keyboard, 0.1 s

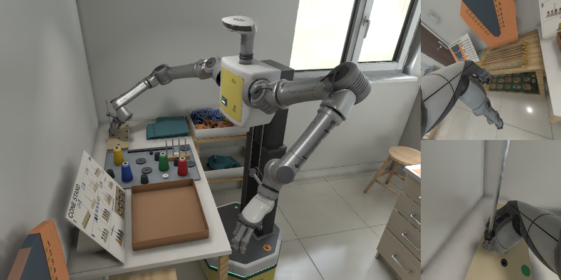R -622 907 1704, -46 89 -9, -21 -1 98, 32, tips 14 25 134, 27 74 135, 7 73 135, -11 45 63. L 133 734 687, 0 100 0, 67 0 74, 104, tips 9 10 133, 25 -112 135, 6 -113 135, -11 -113 131. Base. Camera 948, 1 49 87, 100 -2 0

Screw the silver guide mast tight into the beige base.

R> f1 q11 index -1 0 0 middle 0 -1 0 ring 0 -1 2
